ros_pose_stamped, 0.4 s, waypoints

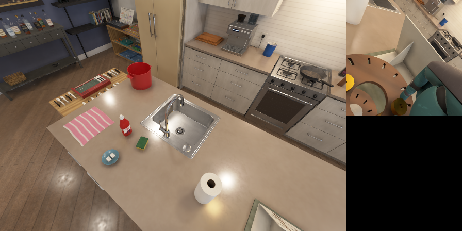R 604 229 1173, 0 -1 -100, 99 15 0, 11, tips 14 25 122, 16 68 123, 7 35 81, -9 30 75, -18 32 65. Base. Camera 673 801 1932, 61 22 -76, 36 -93 2
pose: {position: {x: 0.6037, y: 0.2291, z: 1.1734}, orientation: {x: 0.653, y: 0.758, z: -0.003, w: 0.001}}
gripper: {position: 0.0113}
thumb: {thumb_x: 0.0142, thumb_y: 0.0251, thumb_z: 0.1219}
index: {index_x: 0.0159, index_y: 0.0682, index_z: 0.1230}
middle: {middle_x: 0.0068, middle_y: 0.0346, middle_z: 0.0815}
ring: {ring_x: -0.0086, ring_y: 0.0299, ring_z: 0.0745}
little: {little_x: -0.0177, little_y: 0.0318, little_z: 0.0647}
base: {forward: 0.0000, left: 0.0000, turn_left: 0.000}

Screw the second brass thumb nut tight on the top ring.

gripper: {position: 0.0000}
thumb: {thumb_x: -0.0006, thumb_y: 0.0342, thumb_z: 0.1221}
index: {index_x: 0.0312, index_y: 0.0592, index_z: 0.1225}
middle: {middle_x: 0.0068, middle_y: 0.0345, middle_z: 0.0815}
ring: {ring_x: -0.0089, ring_y: 0.0300, ring_z: 0.0738}
little: {little_x: -0.0175, little_y: 0.0319, little_z: 0.0642}
base: {forward: 0.0000, left: -0.0002, turn_left: 0.000}
